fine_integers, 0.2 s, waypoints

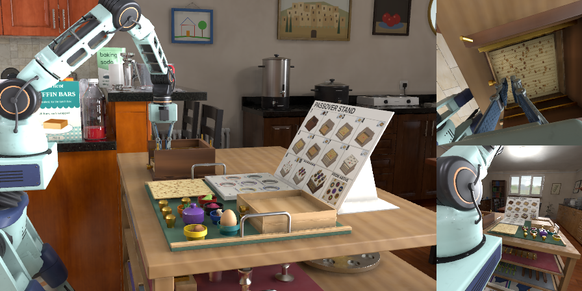R 442 293 68, 0 0 -100, 100 2 0, 11. Base. Camera 277 -1269 376, 22 96 -17, 97 -23 1
44231,29284,6775,21965,22412,5,1100,0,0,0

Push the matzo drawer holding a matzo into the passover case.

44730,28962,6767,21988,22420,-37,1100,-22,24,2
